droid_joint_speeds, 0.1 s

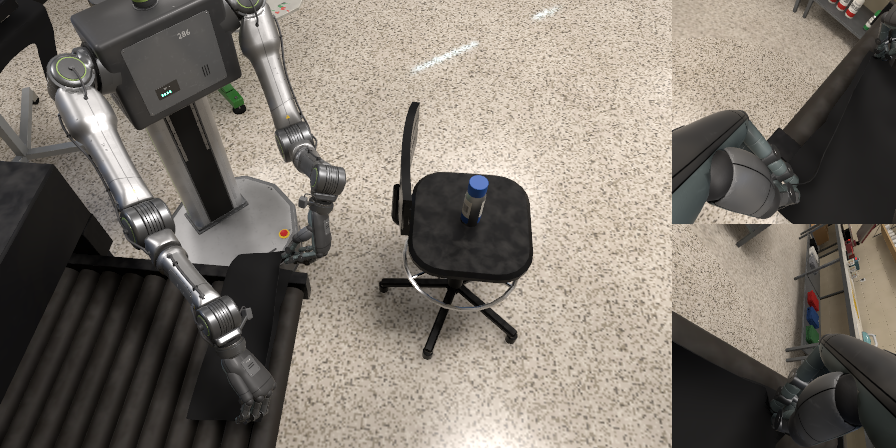R joints 62 15 35 1 -54 -24, 946 -344 907, 14 -48 -86, 93 35 -5, 0, tips 15 47 148, 25 59 149, 5 61 150, -15 58 145, -33 60 130. L joints 41 -5 83 29 -99 53, 679 -45 920, -38 -70 -60, -83 -3 56, 0, tips 19 -47 149, 25 -61 150, 5 -57 149, -15 -58 145, -33 -60 130. Torso joints 748. Camera 1396 -335 2145, -48 30 -82, 61 79 -7

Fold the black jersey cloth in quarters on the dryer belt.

[0.00, 0.00, 0.00, 0.00, 0.00, 0.00, 0.98, 0.000, -0.061, 0.010, 0.002, 0.052, 0.011, -0.001, 0.034, 0.001, 0.000, 0.000, 0.000, 0.010, 0.026, 0.000, 0.00, 0.00, 0.00, 0.00, 0.00, 0.00, 0.99, -0.009, 0.072, 0.010, 0.003, -0.040, -0.001, 0.000, -0.044, -0.002, 0.000, 0.000, 0.000, 0.011, -0.026, 0.000, 0.000]
